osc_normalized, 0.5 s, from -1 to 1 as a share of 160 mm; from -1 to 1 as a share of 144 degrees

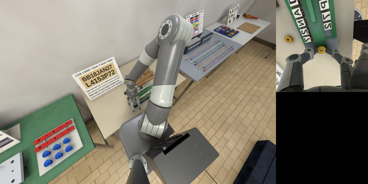R 390 -40 73, 0 0 -100, -99 16 0, 24, tips 0 -26 175, 30 123 158, 0 21 177, -30 123 158. Base. Camera 0 122 872, 46 -26 -85, -50 -87 0

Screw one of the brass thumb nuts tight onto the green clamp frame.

[0.007, 0.004, 0.001, 0.000, -0.001, -0.373, 0.91, 0.000, 0.067, -0.023, 0.000, -0.067, 0.049, 0.000, -0.074, -0.040, 0.000, -0.064, 0.050, 0.000, 0.000, 0.000]
